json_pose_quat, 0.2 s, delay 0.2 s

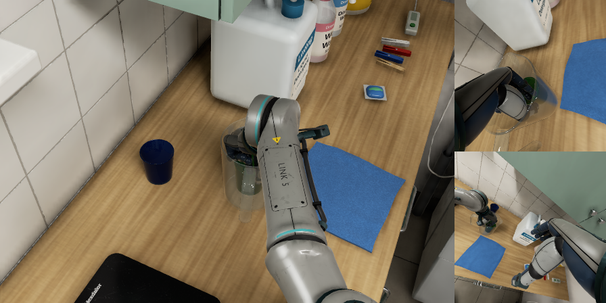R 480 -138 431, 0 0 -100, 99 12 0, 93, tips 15 -10 122, 21 103 119, 4 105 123, -13 105 119, -28 101 98. L 650 66 72, -13 7 -99, -86 49 15, 13, tips 14 -33 122, 23 -61 123, 7 -60 123, -8 -28 65, -17 -31 56. Camera 285 568 812, 44 -50 -74, -73 -68 3
{"right": {"position": [0.480, -0.138, 0.431], "rotation": [0.000, 0.664, 0.748, 0.000], "gripper": 0.093, "thumb": [0.015, -0.010, 0.122], "index": [0.021, 0.103, 0.119], "middle": [0.004, 0.105, 0.123], "ring": [-0.013, 0.105, 0.119], "little": [-0.028, 0.101, 0.098]}, "left": {"position": [0.650, 0.066, 0.072], "rotation": [0.040, 0.503, -0.861, -0.062], "gripper": 0.013, "thumb": [0.014, -0.033, 0.122], "index": [0.023, -0.061, 0.123], "middle": [0.007, -0.060, 0.123], "ring": [-0.008, -0.028, 0.065], "little": [-0.017, -0.031, 0.056]}}

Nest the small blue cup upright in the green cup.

{"right": {"position": [0.479, -0.138, 0.431]}, "left": {"position": [0.653, 0.064, 0.128], "rotation": [0.034, 0.504, -0.861, -0.054], "thumb": [0.014, -0.034, 0.122], "index": [0.023, -0.062, 0.123], "middle": [0.006, -0.061, 0.123], "ring": [-0.008, -0.028, 0.068], "little": [-0.018, -0.031, 0.061]}}
